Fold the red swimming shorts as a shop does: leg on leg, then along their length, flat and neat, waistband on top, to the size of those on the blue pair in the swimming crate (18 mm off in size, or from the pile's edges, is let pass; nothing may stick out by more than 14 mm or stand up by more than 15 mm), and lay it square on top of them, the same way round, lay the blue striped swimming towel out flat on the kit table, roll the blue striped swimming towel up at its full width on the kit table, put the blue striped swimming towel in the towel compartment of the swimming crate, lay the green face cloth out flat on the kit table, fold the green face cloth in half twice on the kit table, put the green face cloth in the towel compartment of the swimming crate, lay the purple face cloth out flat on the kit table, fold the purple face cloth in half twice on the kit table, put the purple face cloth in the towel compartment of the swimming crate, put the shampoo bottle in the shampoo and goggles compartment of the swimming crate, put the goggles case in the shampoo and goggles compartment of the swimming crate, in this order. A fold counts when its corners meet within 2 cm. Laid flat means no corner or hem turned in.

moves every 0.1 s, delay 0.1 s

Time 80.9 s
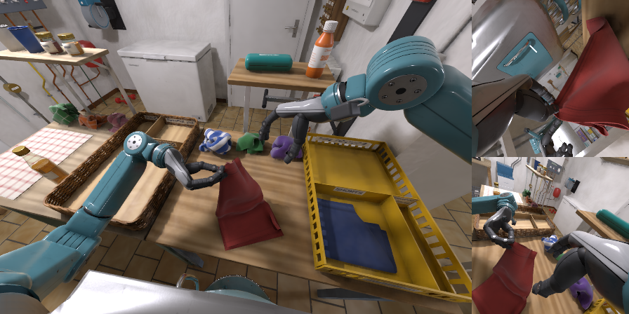C548 R522561317473595484448500585072t515503625i521591626m504591625e610544277 L489577311597503522478496597000t519454622i522441627m504451622e406595268 E509549

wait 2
R492502510499496501500
R484505521497491503500
R481507524496488503500
R482507522497488503500
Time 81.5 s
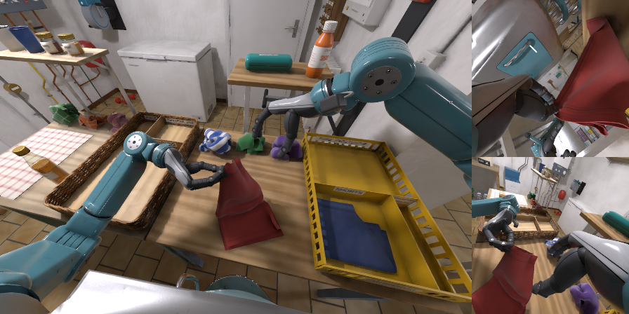C548 R518562323473594479441501581072t515503625i521591626m504591625e606545280 L489577311597504522478496597000t519454622i522441627m504452622e406595268 E509549

R483507518497488504500
R483508516497489504500
R483509514497489504500
R484509511497488503500
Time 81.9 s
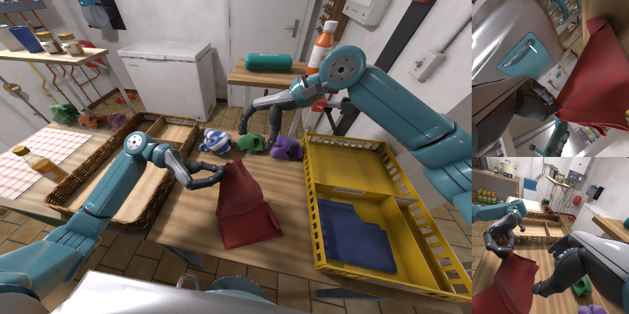C548 R510565330473591469428502569072t515503625i521591626m504591625e596548286 L489577311597504522478496597000t519454622i522441627m504452622e406595268 E509549

R486509509497488503500
R486510508497489503500
R487511507497489504500
R488511505497489504500
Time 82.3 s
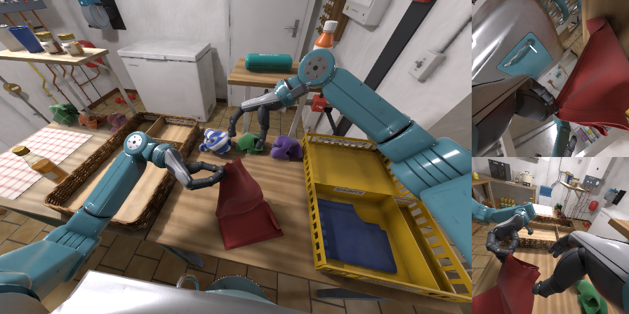C548 R504569333475588460417501555072t515503625i521591626m504591625e585550291 L489577311597504522478496597000t519454622i522441627m504452622e406595268 E509549

R488511501497490502500
R488512497497492501500
R489514494497493501500
R490514493497494502500
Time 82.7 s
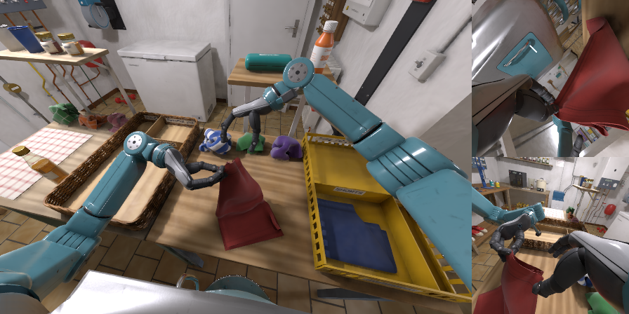C548 R499574333478585452410501543072t515503625i521591626m504591625e576552293 L489577311597504522478496597000t519454622i522441627m504452622e406595268 E509549

R493513493
R495513492500499500500
R497513492t501504500i500498500m500498500
R496512493500500500500t500501500m500499500
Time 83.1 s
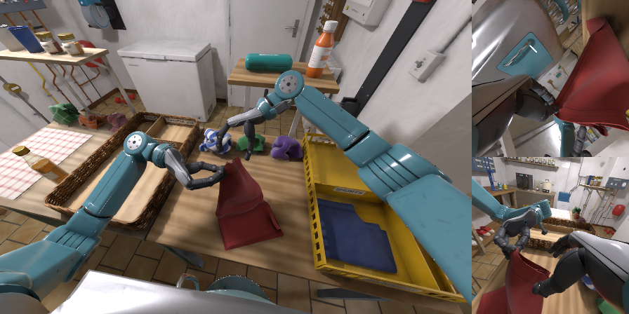C548 R497580330479584450408500539072t515504625i521591626m504590625e574555293 L489577311597504522478496597000t519454622i522441627m504452622e406595268 E509549

R496512493t500504500i500497500m500498500
R497512493t500499500i499500500m501500500
R497512492t500499500m500499500
R497512493t501500500i500499500e504505497
